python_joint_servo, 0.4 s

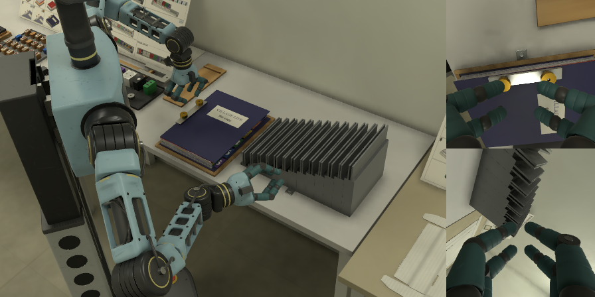R joints -9 64 -44 133 -60 -45 62, 443 -181 170, 96 23 -14, -5 65 76, 9, tips 19 -13 131, 19 13 131, -19 13 131, -19 -13 131. L joints 15 87 -39 133 71 -75 -106, 320 315 102, 0 0 -100, 89 46 0, 35, tips 19 25 110, 19 -25 110, -19 -25 109, -19 25 109. Torso joints 750. Base. Camera 105 -1153 1211, 16 72 -67, 96 -27 -7
right.servo_j([-0.165, 1.110, -0.764, 2.315, -1.050, -0.786, 1.084])
right.gripper.move(0.009)
right.move_thumb(0.019, -0.013, 0.131)
right.move_index(0.019, 0.013, 0.131)
right.move_middle(-0.019, 0.013, 0.131)
right.move_ring(-0.019, -0.013, 0.131)
left.servo_j([0.259, 1.516, -0.677, 2.317, 1.243, -1.306, -1.853])
left.gripper.move(0.035)
left.move_thumb(0.019, 0.025, 0.110)
left.move_index(0.019, -0.025, 0.110)
left.move_middle(-0.019, -0.025, 0.109)
left.move_ring(-0.019, 0.025, 0.109)
torso.move(0.750)
base.move(0.000, 0.000, 0.000)

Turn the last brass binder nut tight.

right.servo_j([-0.165, 1.110, -0.764, 2.315, -1.048, -0.786, 1.083])
right.move_thumb(0.019, -0.012, 0.131)
right.move_index(0.019, 0.012, 0.131)
right.move_ring(-0.019, -0.012, 0.131)
left.servo_j([0.323, 1.739, -0.623, 2.182, 1.538, -1.239, -2.128])
left.move_thumb(0.019, 0.026, 0.109)
